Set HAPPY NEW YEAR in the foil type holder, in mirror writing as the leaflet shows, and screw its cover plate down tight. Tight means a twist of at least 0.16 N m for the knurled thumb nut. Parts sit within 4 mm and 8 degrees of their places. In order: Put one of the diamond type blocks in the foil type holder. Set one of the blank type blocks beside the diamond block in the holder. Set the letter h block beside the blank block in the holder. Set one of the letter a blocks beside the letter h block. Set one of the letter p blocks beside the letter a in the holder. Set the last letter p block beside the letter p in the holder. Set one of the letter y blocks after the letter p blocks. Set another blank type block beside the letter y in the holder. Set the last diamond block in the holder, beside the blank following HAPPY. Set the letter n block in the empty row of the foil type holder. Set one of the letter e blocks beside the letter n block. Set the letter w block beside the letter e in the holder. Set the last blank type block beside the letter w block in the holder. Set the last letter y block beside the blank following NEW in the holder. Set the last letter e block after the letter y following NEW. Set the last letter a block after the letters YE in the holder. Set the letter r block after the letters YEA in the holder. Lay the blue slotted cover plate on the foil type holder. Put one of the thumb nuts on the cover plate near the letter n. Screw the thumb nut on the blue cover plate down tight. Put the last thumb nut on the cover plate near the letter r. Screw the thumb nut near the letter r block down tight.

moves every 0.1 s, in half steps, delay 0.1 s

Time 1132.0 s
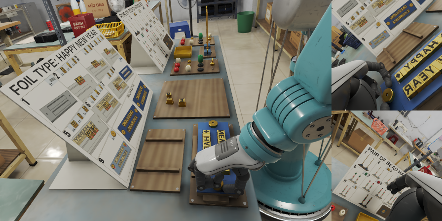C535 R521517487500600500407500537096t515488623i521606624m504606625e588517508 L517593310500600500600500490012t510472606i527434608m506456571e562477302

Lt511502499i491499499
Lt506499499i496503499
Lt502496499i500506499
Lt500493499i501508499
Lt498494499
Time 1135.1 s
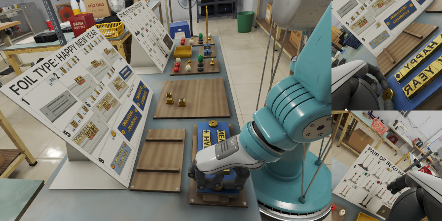C535 R521517487500600500407500537096t515488623i521606624m504606625e588517508 L517593310500600500600500490009t514470606i523437608m506456571e562477302

Lt497492499i502507498
Lt496497500i502502500
Lt496500500i502499500
Lt496503500i502497500
Lt499503499i501497499
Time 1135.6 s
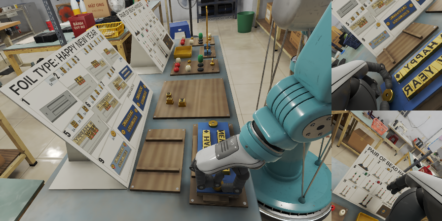C535 R521517487500600500407500537096t515488623i521606624m504606625e588517508 L517593310500600500600500490006t505468607i529439608m506456571e562477302

Lt505504499i496495499
Lt511504500i490495500
Lt514503500i488496500
Lt510501500i492499500
Lt505498500i497503500
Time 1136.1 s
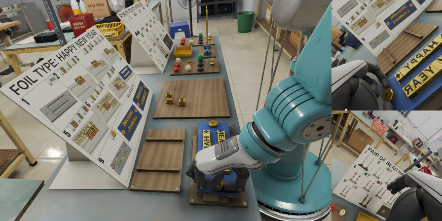C535 R521517487500600500407500537096t515488623i521606624m504606625e588517508 L517593310500600500600500490014t517473606i519432608m506456571e562477302

Lt501495499i500507499
Lt500493499i501508499
Lt499495499
Lt498495499i501505498
L500502500t497495499i502505498
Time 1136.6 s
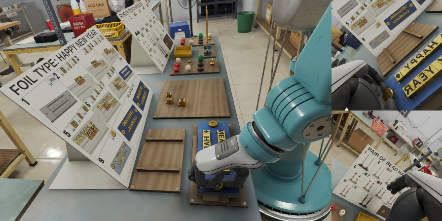C535 R521517487500600500407500537096t515488623i521606624m504606625e588517508 L517593310500600500600500490010t519471607i518437608m506456571e562477302

Lt496494498i504506498
Lt495494498i505506498
Lt495493498i504507498
Lt496493498i503507497
Lt497492499i502507498
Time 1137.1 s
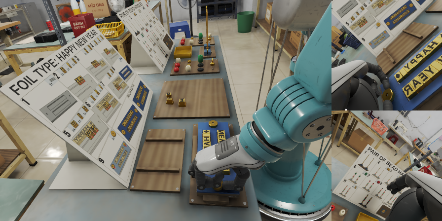C535 R521517487500600500407500537096t515488623i521606624m504606625e588517508 L517593310500600500600500490008t511469606i526438608m506456571e562477302

Lt498492498
Lt496499500i502501500
Lt496502500i503498500
Lt497503500i502497500
Lt502504500i498495500
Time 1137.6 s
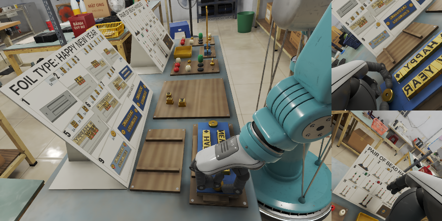C535 R521517487500600500407500537096t515488623i521606624m504606625e588517508 L517593310500600500600500490007t505469607i531438608m506456571e562477302

Lt509504500i492494500
Lt513504500i488495500
Lt512502499i490498499
Lt507499499i495502499
Lt503496499i499506499
